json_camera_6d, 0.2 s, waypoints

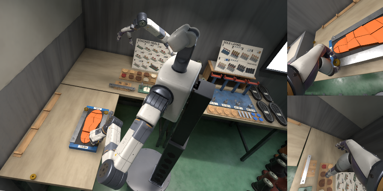R -141 -406 1329, -16 72 68, -89 -41 22, 96, tips 15 -12 123, 21 106 124, 4 106 125, -13 107 122, -28 104 102. L -298 287 1114, -16 72 68, 98 2 21, 19, tips 13 -23 124, 16 -70 126, 7 -45 70, -10 -42 62, -22 -41 56. Camera 1066, 16 -72 -68
{"right": {"position": [-0.141, -0.406, 1.329], "rotation": [-0.430, 0.567, -0.703, -0.888, -0.406, 0.215], "gripper": 0.096, "thumb": [0.015, -0.012, 0.123], "index": [0.021, 0.106, 0.124], "middle": [0.004, 0.106, 0.125], "ring": [-0.013, 0.107, 0.122], "little": [-0.028, 0.104, 0.102]}, "left": {"position": [-0.298, 0.287, 1.114], "rotation": [-0.141, -0.696, 0.704, 0.977, 0.018, 0.213], "gripper": 0.019, "thumb": [0.013, -0.023, 0.124], "index": [0.016, -0.070, 0.126], "middle": [0.007, -0.045, 0.070], "ring": [-0.010, -0.042, 0.062], "little": [-0.022, -0.041, 0.056]}}

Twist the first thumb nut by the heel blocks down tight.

{"right": {"position": [-0.141, -0.406, 1.329], "rotation": [-0.430, 0.567, -0.703, -0.888, -0.406, 0.215], "gripper": 0.096, "thumb": [0.015, -0.012, 0.123], "index": [0.021, 0.106, 0.124], "middle": [0.004, 0.106, 0.125], "ring": [-0.013, 0.107, 0.122], "little": [-0.028, 0.104, 0.102]}, "left": {"position": [-0.298, 0.288, 1.114], "rotation": [-0.141, -0.696, 0.704, 0.977, 0.018, 0.213], "gripper": 0.000, "thumb": [0.015, -0.037, 0.122], "index": [0.017, -0.056, 0.123], "middle": [0.007, -0.045, 0.069], "ring": [-0.010, -0.042, 0.061], "little": [-0.022, -0.041, 0.056]}}
